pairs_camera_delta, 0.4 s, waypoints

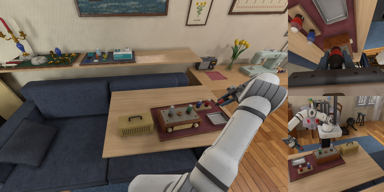R 518 43 771, -59 58 56, -7 66 -75, 35. Base. Head 0 41. Camera 745, 0 -75 -66

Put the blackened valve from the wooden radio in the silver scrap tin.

position x=+39 y=+82 z=+75 rotation rx=+1.4 ry=-9.1 rz=+11.8 grip=-6 | base forward=+0 left=+0 turn_left=+0.0
